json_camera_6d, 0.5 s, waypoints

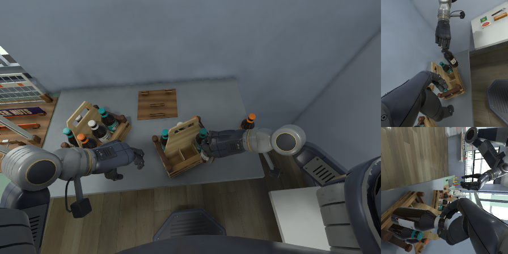R 72 45 614, -31 -20 93, -90 38 -21, 19, tips 15 29 124, 24 65 126, 6 61 125, -10 43 56, -22 42 51. L -176 123 532, 0 50 87, -79 53 -31, 42, tips 15 -18 124, 24 -75 125, 6 -75 125, -10 -41 66, -21 -40 60. Base. Head -6 60. Camera 855, 0 -50 -87
{"right": {"position": [0.072, 0.045, 0.614], "rotation": [0.312, 0.904, 0.293, -0.900, 0.380, -0.214], "gripper": 0.019, "thumb": [0.015, 0.029, 0.124], "index": [0.024, 0.065, 0.126], "middle": [0.006, 0.061, 0.125], "ring": [-0.010, 0.043, 0.056], "little": [-0.022, 0.042, 0.051]}, "left": {"position": [-0.176, 0.123, 0.532], "rotation": [0.612, 0.685, -0.396, -0.791, 0.529, -0.307], "gripper": 0.042, "thumb": [0.015, -0.018, 0.124], "index": [0.024, -0.075, 0.125], "middle": [0.006, -0.075, 0.125], "ring": [-0.010, -0.041, 0.066], "little": [-0.021, -0.040, 0.060]}, "base": [0.000, 0.000, 0.000], "head": [-0.100, 1.050]}

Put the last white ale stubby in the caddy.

{"right": {"position": [0.030, 0.051, 0.623], "rotation": [0.312, 0.903, 0.294, -0.899, 0.381, -0.217], "gripper": 0.004, "thumb": [0.017, 0.055, 0.115], "index": [0.022, 0.050, 0.121], "middle": [0.006, 0.050, 0.120], "ring": [-0.011, 0.043, 0.056], "little": [-0.021, 0.042, 0.051]}, "left": {"position": [-0.175, 0.123, 0.532], "rotation": [0.612, 0.685, -0.396, -0.791, 0.529, -0.307], "gripper": 0.042, "thumb": [0.016, -0.018, 0.124], "index": [0.024, -0.076, 0.126], "middle": [0.006, -0.075, 0.125], "ring": [-0.010, -0.041, 0.065], "little": [-0.021, -0.040, 0.060]}, "base": [0.000, 0.000, 0.000], "head": [-0.102, 1.049]}
